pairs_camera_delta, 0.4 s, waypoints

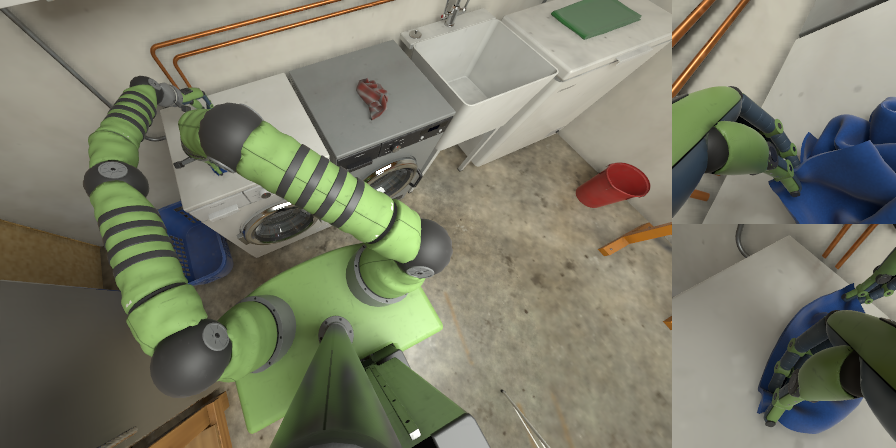R -462 -215 879, 1 38 93, -53 -79 32, 14, tips 15 25 147, 23 54 144, 6 54 143. L -525 -437 915, -7 22 97, -40 89 -23, 0, tips 15 -31 146, 24 -47 145, 7 -47 144. Camera 761, 0 -36 -93

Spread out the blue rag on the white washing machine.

R: position x=+0 y=+0 z=+1 rotation rx=+0.0 ry=+0.1 rz=+0.0 grip=-14 thumb thumb_x=+0 thumb_y=+6 thumb_z=-1 index index_x=+0 index_y=-9 index_z=+0 middle middle_x=+0 middle_y=-8 middle_z=+0 | L: position x=+0 y=+0 z=+0 grip=-1 thumb thumb_x=+1 thumb_y=-16 thumb_z=-1 index index_x=-3 index_y=+10 index_z=-5 middle middle_x=+0 middle_y=+5 middle_z=-3
